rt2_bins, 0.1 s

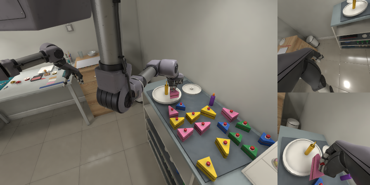R 417 -253 140, 5 -3 -100, 100 -2 5, 6, tips 15 36 124, 21 56 126, 5 57 126, -12 43 56, -28 40 50. L 167 305 212, -33 4 -94, -94 5 34, 96, tips 15 12 123, 26 -105 124, 5 -106 125, -16 -106 122, -40 -102 103. Base. Camera -237 -426 604, 68 44 -58, 47 -88 -11

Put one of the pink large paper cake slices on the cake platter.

0 132 131 127 129 127 132 255 128 128 128 128 128 128 128 128 128 128 128 128 128 128 128 128 128 128 128 128 128 0 128 128 128 128 128 128 128 128 128 128 128 128 128 128 128 128 128 128
